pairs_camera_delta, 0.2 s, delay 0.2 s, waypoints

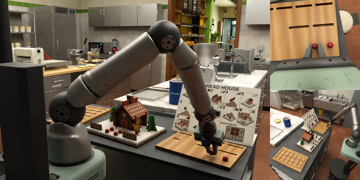R 329 259 1122, 29 77 57, 81 12 -58, 20. Base. Camera 525, 1 -98 -20

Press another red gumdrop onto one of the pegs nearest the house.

position x=-23 y=-18 z=+5 rotation rx=+0.0 ry=+0.0 rz=+0.1 grip=-20 | base forward=+1 left=+0 turn_left=+0.0
